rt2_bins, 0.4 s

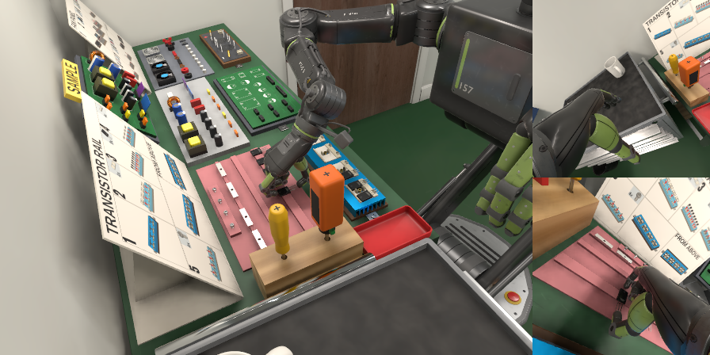R 522 -123 811, 0 0 -100, 100 -10 0, 30, tips 16 16 107, 16 78 108, 6 43 74, -10 41 66, -22 39 60. L 458 289 1124, 0 0 -100, -100 0 0, 96, tips 15 12 123, 21 -106 124, 4 -106 125, -13 -107 122, -28 -104 102. Base. Camera 814 425 1431, -30 -67 -68, -87 49 -10

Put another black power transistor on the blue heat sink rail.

0 128 127 127 128 128 128 186 129 130 127 128 124 128 128 128 128 128 128 128 128 128 128 128 128 128 128 128 128 0 128 128 128 128 128 128 128 128 128 128 128 128 128 128 128 128 128 128
